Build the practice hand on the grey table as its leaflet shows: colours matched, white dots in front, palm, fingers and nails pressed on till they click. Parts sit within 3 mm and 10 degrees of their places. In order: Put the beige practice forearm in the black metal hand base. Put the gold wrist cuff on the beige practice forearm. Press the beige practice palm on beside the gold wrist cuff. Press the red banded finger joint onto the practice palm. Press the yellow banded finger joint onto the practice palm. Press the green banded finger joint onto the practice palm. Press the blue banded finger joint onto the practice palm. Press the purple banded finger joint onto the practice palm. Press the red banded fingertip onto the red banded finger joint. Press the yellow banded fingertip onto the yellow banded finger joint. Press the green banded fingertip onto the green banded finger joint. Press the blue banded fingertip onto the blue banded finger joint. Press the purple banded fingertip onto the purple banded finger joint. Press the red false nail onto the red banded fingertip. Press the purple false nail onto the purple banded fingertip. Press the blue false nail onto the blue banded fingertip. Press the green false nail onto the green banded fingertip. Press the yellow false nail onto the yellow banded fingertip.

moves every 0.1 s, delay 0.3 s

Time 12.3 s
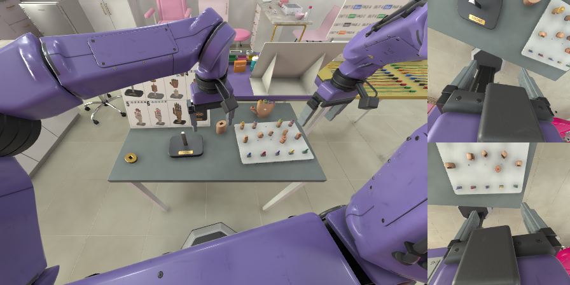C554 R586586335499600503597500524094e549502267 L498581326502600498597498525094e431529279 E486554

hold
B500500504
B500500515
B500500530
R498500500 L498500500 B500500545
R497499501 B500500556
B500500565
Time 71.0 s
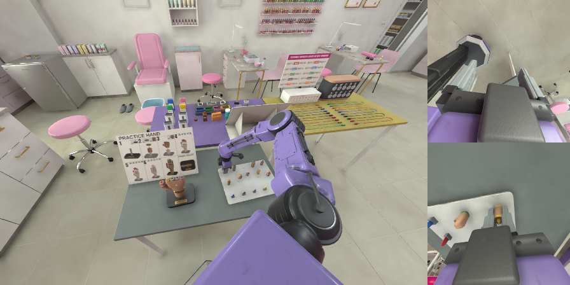C545 R521693379497600499477500597017e562576345 L380610199500600503424499565094e413588132 E458545

R480451488
R472450485
R466452482
R461456480499501500500
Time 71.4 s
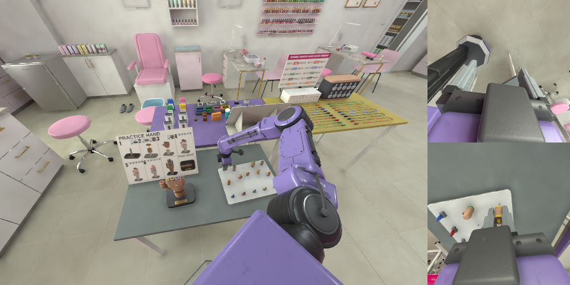C545 R519682378497600500477499597017e567571343 L380610199500600503424499565094e413588132 E458545

R458460478e484480502
R456463477e478481503
R455465475e473481503
R454467474e469480502
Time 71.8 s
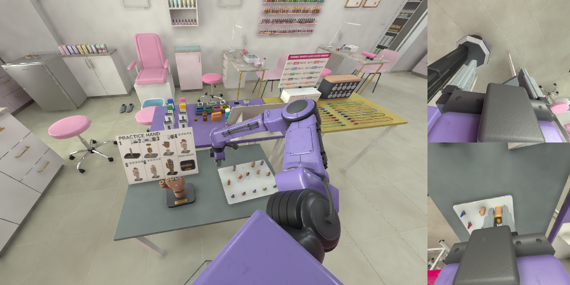C545 R508664372497600500477499597017e568563342 L380610199500600503424499565094e413588132 E458545

R453469473e467479500
R452471473e463480499
R451473474e461482498
R451476474e460486497
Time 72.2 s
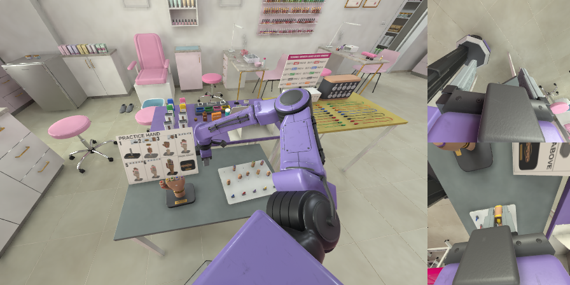C545 R491651363497600499478500598017e559556343 L380610199500600503424499565094e413588132 E458545

R452481474
R454483475500501501500
R458487478
R463490480
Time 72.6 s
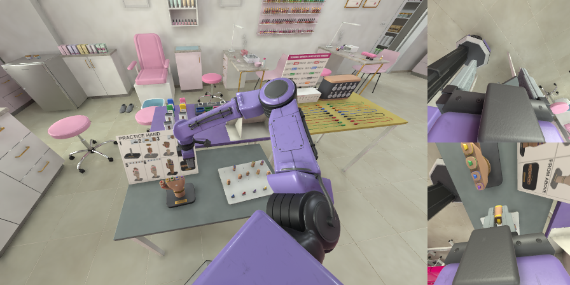C545 R473641353497600499478500597017e545549342 L380610199500600503424499565094e413588132 E458545

R468495482500500500500
R473499485e475503495
R480504489
R487508492
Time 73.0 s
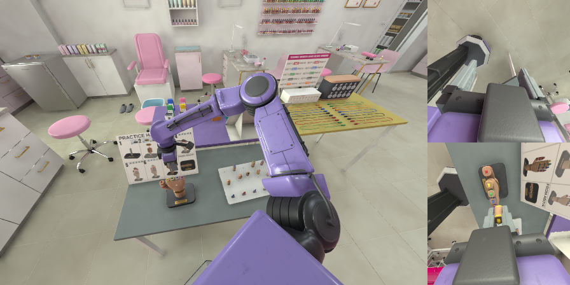C545 R458636345497600499479500598017e531545339 L380610199500600503424499565094e413588132 E458545

R493510496
R498511498
R500511500
R500510500
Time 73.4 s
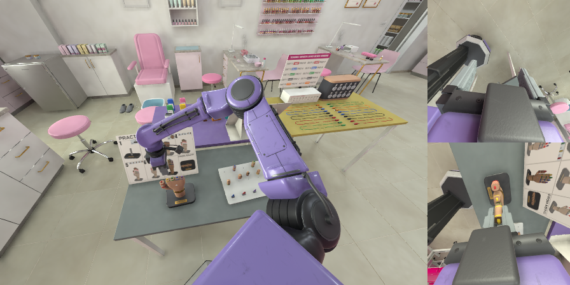C545 R449637340497600499479500598017e523547338 L380610199500600503424499565094e413588132 E458545

R500507500
R500505500
hold
hold
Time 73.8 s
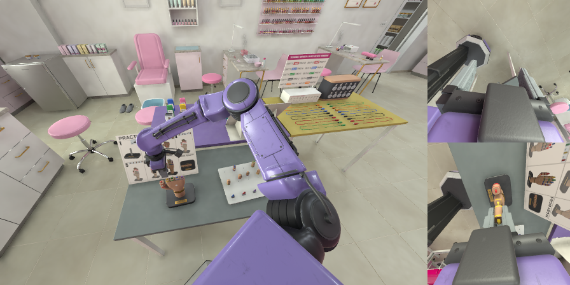C545 R449640339497600499479500598017e521548338 L380610199500600503424499565094e413588132 E458545

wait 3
R501501499
R501504499
R501506499
R500506500
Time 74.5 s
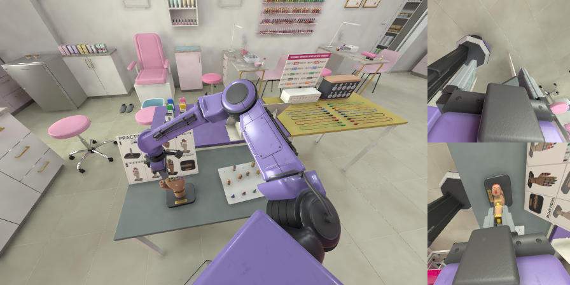C545 R448642339497600499479500598017e521549338 L380610199500600503424499565094e413588132 E458545

R500505500
R500505500
R500506499
R500506499
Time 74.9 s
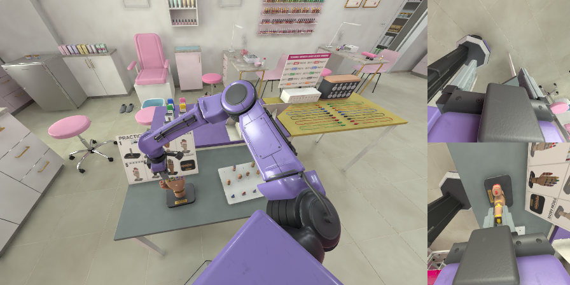C545 R449644339497600499479500598017e520549338 L380610199500600503424499565094e413588132 E458545

R500506499
R500506500
R500507500
R500507499
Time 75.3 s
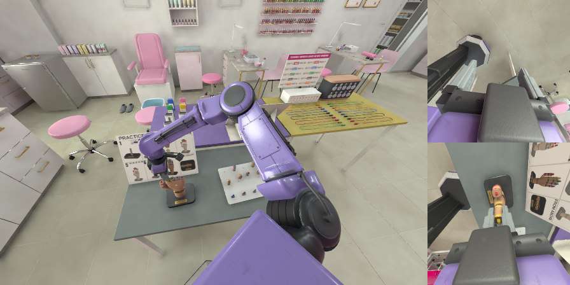C545 R449646339497600500479500598017e520550338 L380610199500600503424499565094e413588132 E458545

R500508499
R500510499
R500511499
R500512499
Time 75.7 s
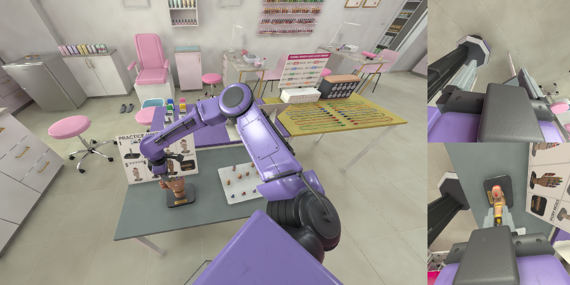C545 R448647339497600500479499598017e519551338 L380610199500600503424498565094e413588133 E458545

R500510499
hold
R500509499
R500507500e501505502
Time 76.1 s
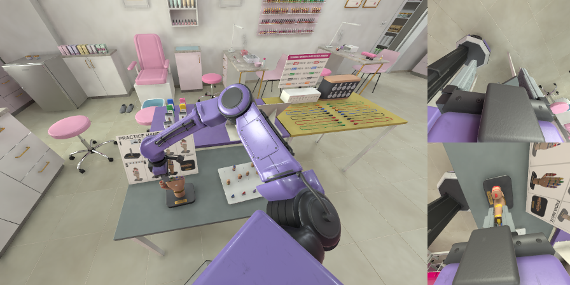C545 R448649339497600500479499598017e518552338 L380610199500600503424498565094e413588133 E458545

R500505500e502504502
R500502500e502503502
R500501500
hold
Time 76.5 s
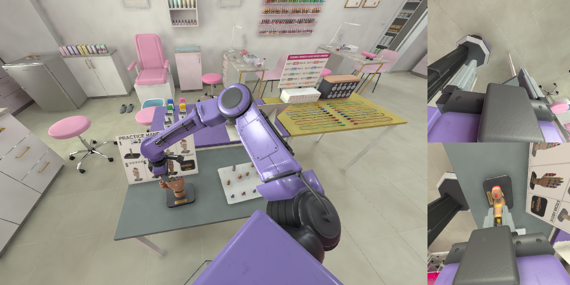C545 R448649339497600500479499598017e518552339 L380610199500600503424498565094e413588133 E458545

hold
R500501500500500500519
hold
hold
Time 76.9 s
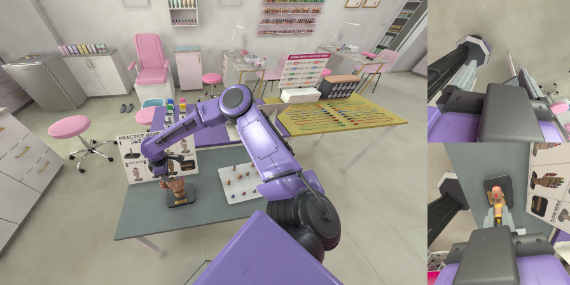C545 R449649339497600500479500598017e519552338 L380610199500600503424499565094e413588132 E458545

hold
R500498500
R500489499
R500476499
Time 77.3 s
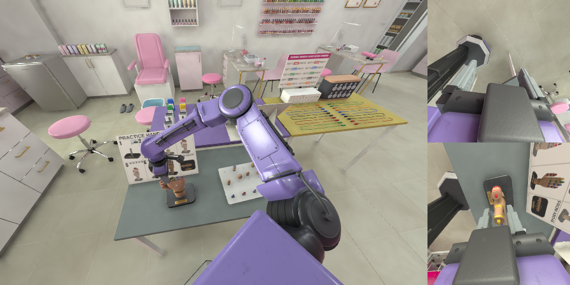C545 R449649339497600500479500598036e519552338 L380610199501600503424499565094e413588132 E458545

R499460500
R502451501e516478496
R519459508e529482501
R539477516e543489506
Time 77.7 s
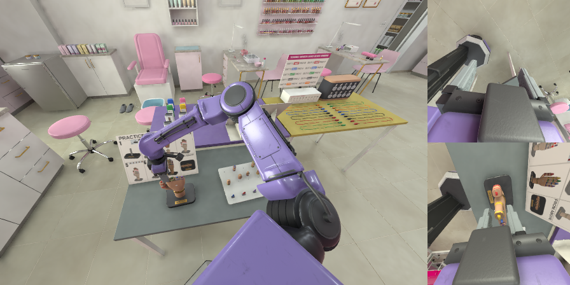C545 R449644339497600500479500598036e520550338 L380610199501600503424499565094e413588132 E458545

R553495523e552498509
R558506525
R559513525
R559515525
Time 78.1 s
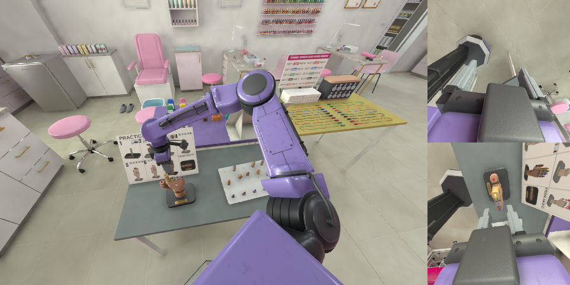C545 R457631343497600500479499598036e530543338 L380611199501600503424499565094e414588133 E458545

R558516525e554517502
R557517525e553521499
R558520525e552524496
R559521525500499499500e552526492
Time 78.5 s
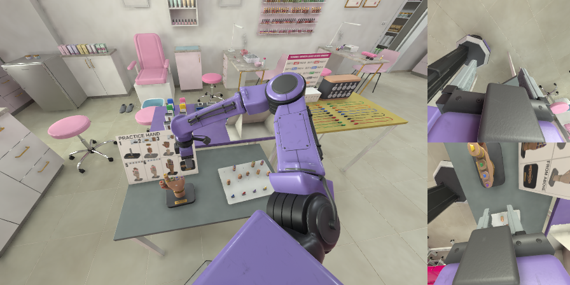C545 R478634352496600500479500598036e550545340 L380610199501600503424499565094e413588132 E458545

R559521525e551530489
R559520524
R559521523
R558524523
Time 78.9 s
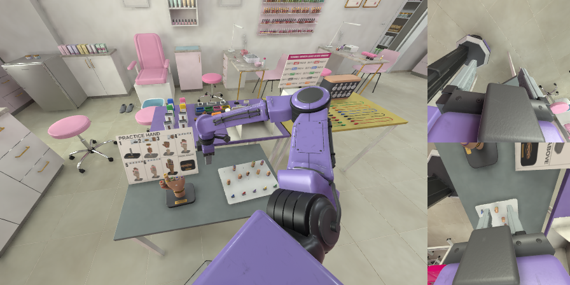C545 R499641361496600499478500598036e569554339 L380610199501600503424499565094e413588132 E458545

R558526523
R558527524
R558527523
R558527522
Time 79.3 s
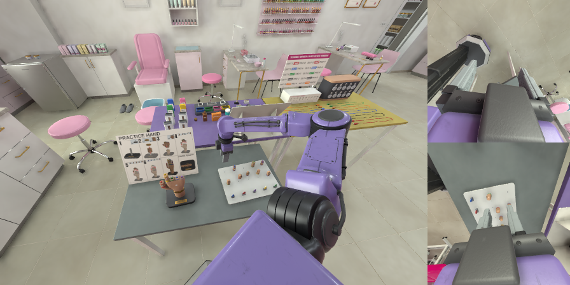C545 R520649370496600499478500597036e587567333 L380610199501600503424499565094e413588132 E458545

R558527521
R557529521
R553529521
R547529520
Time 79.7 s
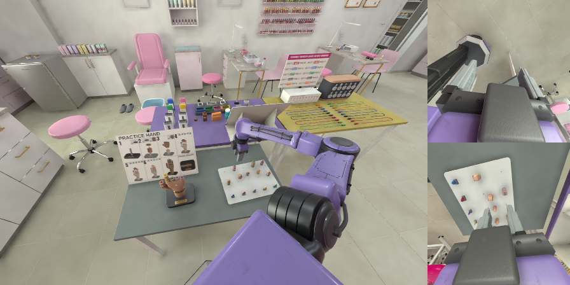C545 R540658378496600499478500597036e597585323 L380610199501600503424499565094e413588132 E458545

R540527518
R534525515e498506500
R527522512
R520519508501499500500
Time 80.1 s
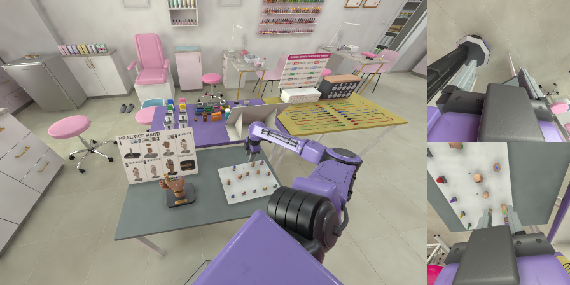C545 R558668386496600499478500597036e600592318 L380610199500600503424499565094e413588132 E458545

R513515505
R507512503
R503507501
hold
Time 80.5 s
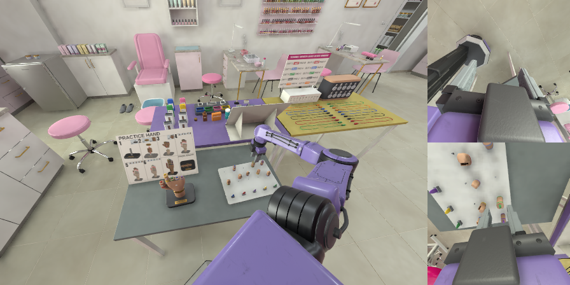C545 R568676390497600499477500597036e599594319 L380610199500600503424499565094e413588132 E458545

R500501500
hold
hold
hold
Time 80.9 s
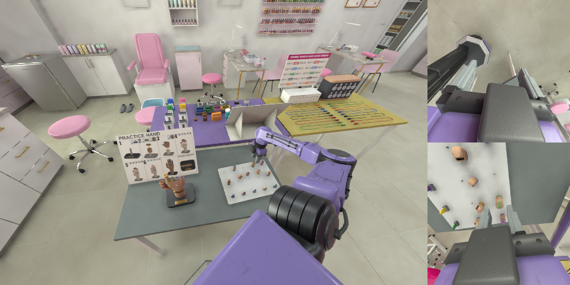C545 R569678390497600500477500597036e599594319 L380610199500600503424499565094e413588132 E458545

R499508500
R498517500e495508502
R498524500e492515502
R499526500
R499524500
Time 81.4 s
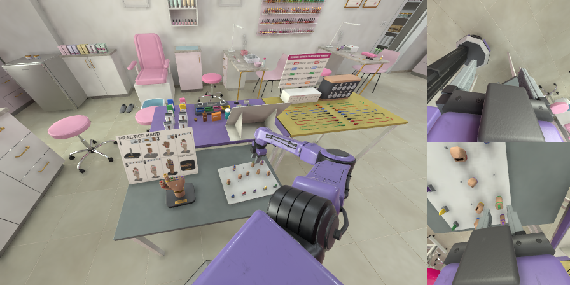C545 R569680390497600500477500597036e598595319 L380610199500600503424499565094e413588132 E458545

R500520501
R499514501500500500500
R500510500
R500506500
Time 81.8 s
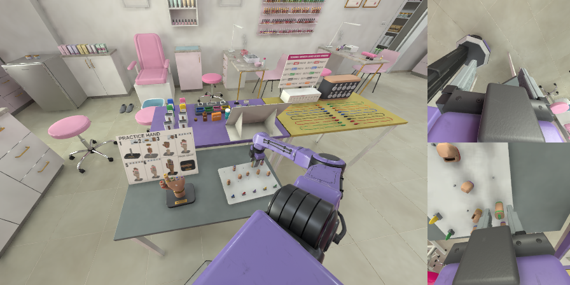C545 R568689390497600499477500597036e595601320 L380610199500600503424499565094e413588132 E458545

hold
hold
hold
R500500500500500500464
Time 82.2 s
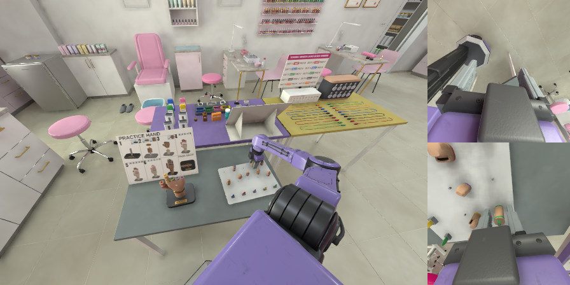C545 R568693390497600499477500597036e593604320 L380610199500600503424499565094e413588132 E458545

hold
hold
hold
hold
hold
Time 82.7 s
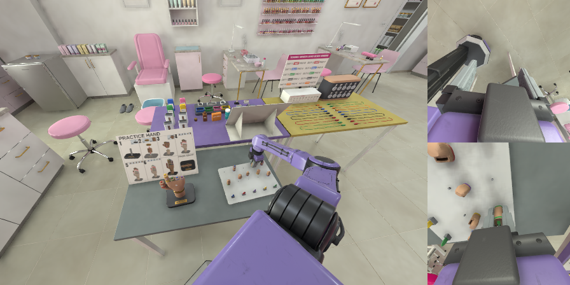C545 R568693390497600499477500597018e593604320 L380610199500600503424499565094e413588132 E458545

R500494500
R499483499
R491471496e511477501
R479463490e511471503
R465461485e508471504
R455462480e504474506
R449465477e501480506
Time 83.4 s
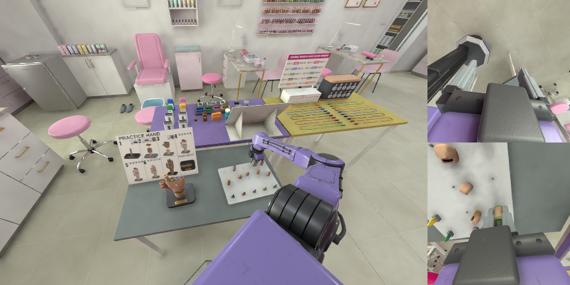C545 R567688390497600500477500597018e595600320 L380610199500600503424499565094e413588132 E458545

R447467476e497481509
R446468476e491471516
R446469476e483454524
R446470476500501500500e474444528
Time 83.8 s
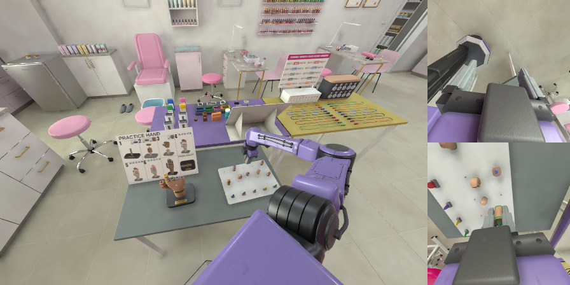C545 R553674384497600500477499597018e598590322 L380610199500600503424499565094e413588132 E458545

R445471476
R444473475
R445474476499500501500
R445475476
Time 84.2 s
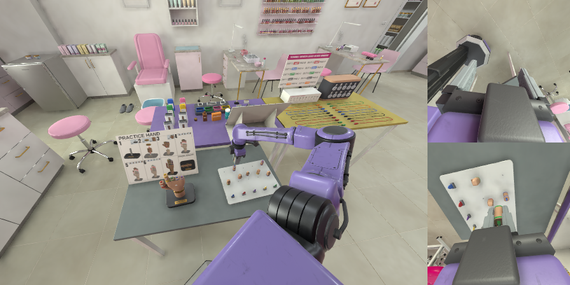C545 R533663375497600500477499597018e592575329 L380610199500600503424499565094e413588132 E458545

R444475477e457470513
R443476476e455473511
R442477476e453476508
R442478475e451477505
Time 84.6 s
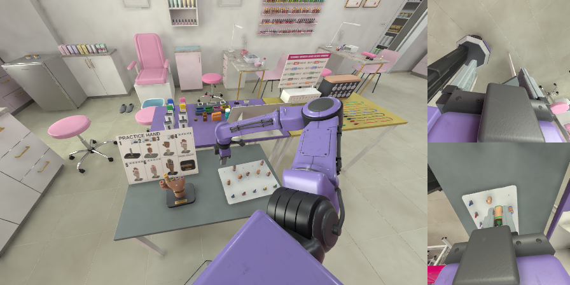C545 R513653366497600500478500597018e578558337 L380610199500600503424499565094e413588132 E458545

R442479475e451480502
R443479475e451483500
R443480475500501501500e451485497
R446483476e453488495
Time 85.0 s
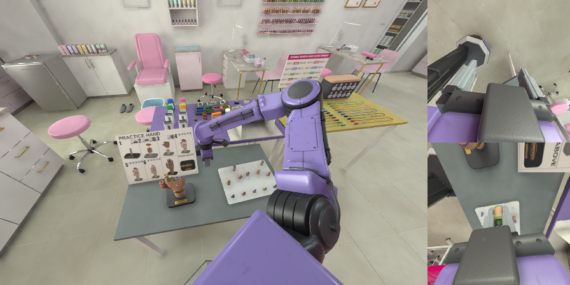C545 R492645357498600500478500597018e560548340 L380610199500600503424499565094e413588132 E458545

R450486478e457492494
R457489482e463496494
R464492485
R472497488
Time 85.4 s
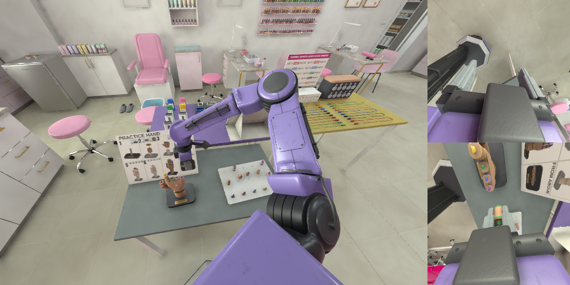C545 R472638348498600500478500598018e542543339 L380610199500600503424499565094e413588132 E458545

R479503491
R486507494
R493510498
R498511500
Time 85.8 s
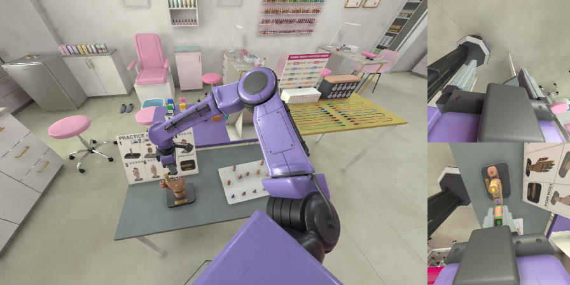C545 R458635342497600500478500598018e529542337 L380610199500600503424499565094e413588132 E458545

R500510501
R501508500
R501506500
hold
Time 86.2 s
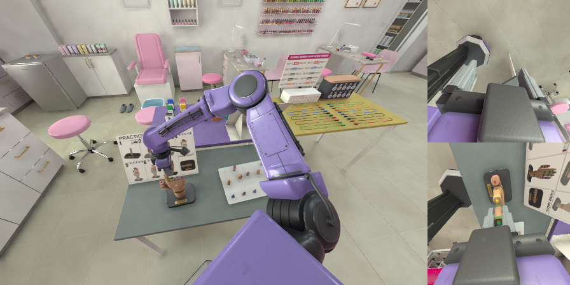C545 R454639340497600500478500598018e525543337 L380610199500600503424499565094e413588132 E458545

R500501500
hold
hold
hold
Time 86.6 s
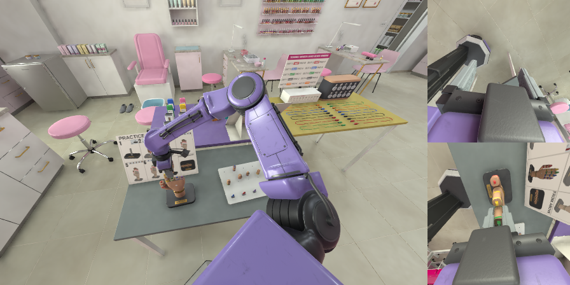C545 R454641340497600500479500598018e524544337 L380610199500600503424499565094e413588132 E458545

hold
R500501500500498500500
R500503500500494500500
R500505500500493500500
R500506500500495500500
R500506500
R500506500
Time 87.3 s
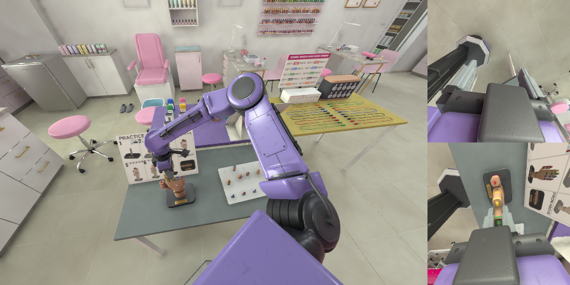C545 R454642340497600499476500597018e524545337 L380610199500600503424499565094e413588132 E458545

R500505501
R500505501
R500505501e500507503
R500506500e500507503
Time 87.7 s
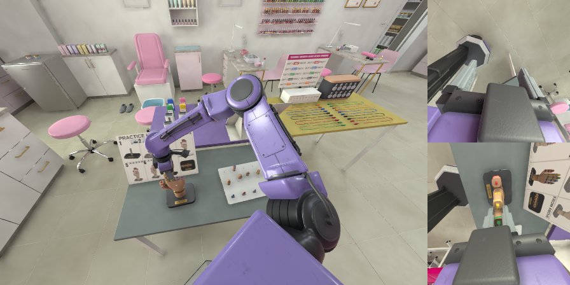C545 R454644340497600499471500596018e524546337 L380610199500600503424499565094e413588132 E458545

R500506500e499505502
R499507501
R499508501
R499509501
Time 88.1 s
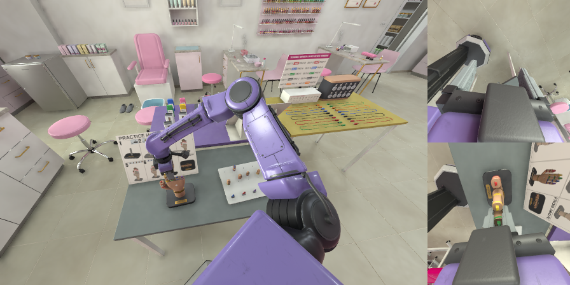C545 R454646340497600499471500596018e523548338 L380610199500600503424498565094e413588132 E458545

R499510501
R499512501
R499511501
hold
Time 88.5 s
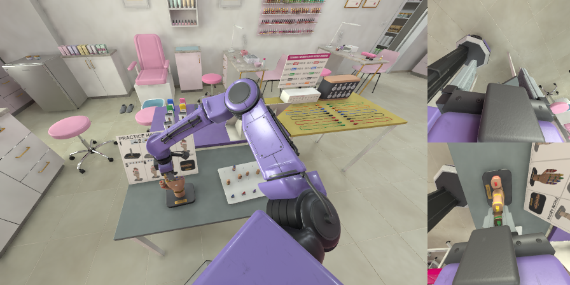C545 R454647341497600500471500596018e522548339 L380610200500600503424498565094e413588133 E458545

R499508501
R499506501
R499504501
R499501501
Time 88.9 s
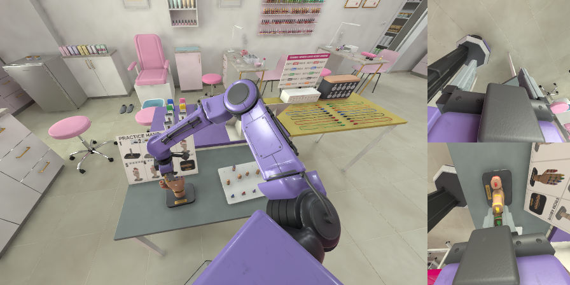C545 R453648341497600500471499596018e522549339 L380610200500600503424498565094e412588133 E458545

R499500501
hold
hold
R500500500500500500500
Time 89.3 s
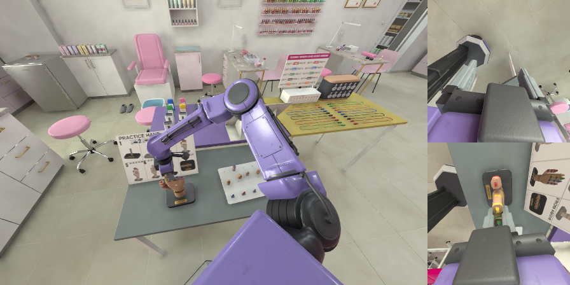C545 R454648341497600499471500596018e522549339 L380610199500600503424498565094e413588133 E458545

hold
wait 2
R500500500500500500516
hold
hold
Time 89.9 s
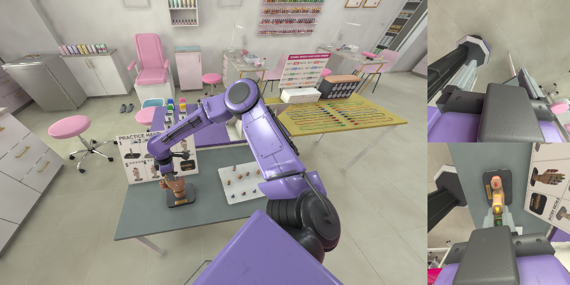C545 R454648340497600499471500596018e523548338 L380610199500600503424499565094e413588132 E458545

hold
hold
R500491500
R499480500
R499463500
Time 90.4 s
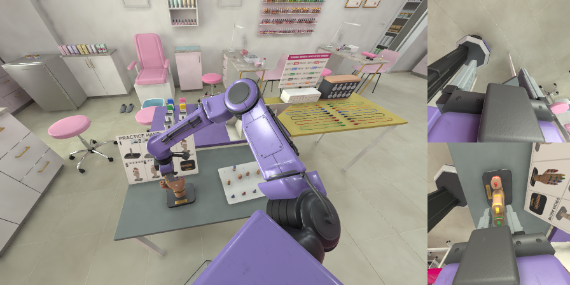C545 R454648340497600499471500596034e523548338 L380610199500600503424499565094e413588132 E458545

R500451500e515479494
R507449503e522479495
R517456508e529483497
R532477517e537492502
